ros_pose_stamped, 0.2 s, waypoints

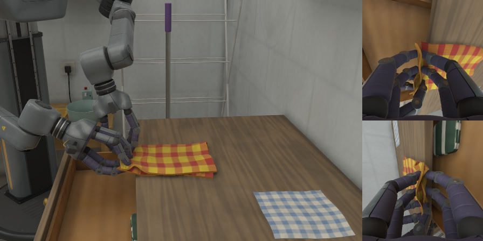R 762 -209 803, 72 50 -48, -35 -34 -87, 2, tips 22 -8 176, 22 13 176, -22 10 176, -22 -10 176. L 706 -141 805, 26 15 -95, 60 74 28, 1, tips 22 2 175, 22 -18 176, -22 -17 176, -22 4 176. Camera 1467 -866 1314, -57 73 -38, 79 62 1
right_pose: {position: {x: 0.7621, y: -0.2090, z: 0.8028}, orientation: {x: -0.778, y: 0.367, z: -0.253, w: 0.442}}
right_gripper: {position: 0.0016}
right_thumb: {thumb_x: 0.0216, thumb_y: -0.0079, thumb_z: 0.1764}
right_index: {index_x: 0.0221, index_y: 0.0129, index_z: 0.1755}
right_middle: {middle_x: -0.0221, middle_y: 0.0104, middle_z: 0.1760}
right_ring: {ring_x: -0.0221, ring_y: -0.0102, ring_z: 0.1760}
left_pose: {position: {x: 0.7056, y: -0.1412, z: 0.8050}, orientation: {x: 0.338, y: 0.929, z: 0.116, w: 0.099}}
left_gripper: {position: 0.0011}
left_thumb: {thumb_x: 0.0215, thumb_y: 0.0025, thumb_z: 0.1750}
left_index: {index_x: 0.0221, index_y: -0.0178, index_z: 0.1759}
left_middle: {middle_x: -0.0221, middle_y: -0.0171, middle_z: 0.1760}
left_ring: {ring_x: -0.0221, ring_y: 0.0039, ring_z: 0.1760}

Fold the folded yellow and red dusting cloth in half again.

right_pose: {position: {x: 0.7615, y: -0.2098, z: 0.8035}, orientation: {x: -0.777, y: 0.368, z: -0.251, w: 0.444}}
right_gripper: {position: 0.0000}
right_thumb: {thumb_x: 0.0219, thumb_y: 0.0274, thumb_z: 0.1539}
right_index: {index_x: 0.0221, index_y: -0.0351, index_z: 0.1433}
right_middle: {middle_x: -0.0221, middle_y: -0.0377, middle_z: 0.1421}
right_ring: {ring_x: -0.0221, ring_y: 0.0369, ring_z: 0.1424}
left_pose: {position: {x: 0.7037, y: -0.1425, z: 0.8037}, orientation: {x: 0.340, y: 0.921, z: 0.154, w: 0.108}}
left_gripper: {position: 0.0387}
left_thumb: {thumb_x: 0.0225, thumb_y: 0.0325, thumb_z: 0.1754}
left_index: {index_x: 0.0221, index_y: -0.0336, index_z: 0.1753}
left_middle: {middle_x: -0.0221, middle_y: -0.0330, middle_z: 0.1753}
left_ring: {ring_x: -0.0221, ring_y: 0.0337, ring_z: 0.1752}
